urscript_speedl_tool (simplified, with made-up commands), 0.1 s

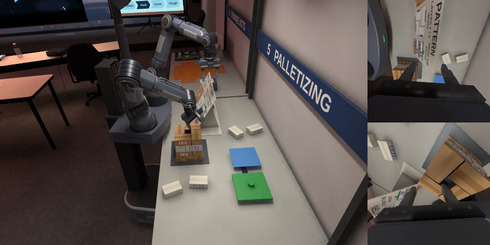R 8 718 1035, 10 91 41, -76 34 -56, 66. L 117 558 1252, 0 100 0, 100 0 1, 66. Base. Camera 919, -4 57 82, 100 7 0

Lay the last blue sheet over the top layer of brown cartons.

right: speedl(in_tool([0.033, -0.014, -0.009, 0.13, -0.21, 0.66]), a=5)
right: rq_move(35)
left: speedl(in_tool([0.000, 0.000, 0.000, 0.00, 0.00, 0.00]), a=5)
left: rq_move(103)
set_base([0.000, 0.000, 0.00])
